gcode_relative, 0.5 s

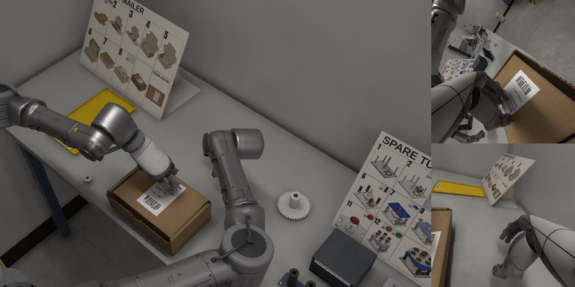R 726 -38 65, -20 17 -97, 64 77 0, 59, tips 12 13 134, 26 89 136, 6 89 136, -11 43 71. L 577 7 97, 33 7 -94, -1 100 7, 29, tips 15 -28 134, 26 -72 135, 6 -74 135, -11 -43 71. Base. Camera 61 -630 1202, 49 42 -76, 65 -76 0

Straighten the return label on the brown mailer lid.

T1 G91 G1 X0.0 Y0.0 Z0.3 A0.0 B0.0 C0.0 S59.2
T2 G91 G1 X33.4 Y0.5 Z0.5 A0.0 B0.0 C0.0 S36.9
T2 M100 (index) 0.0 -0.9 -0.8
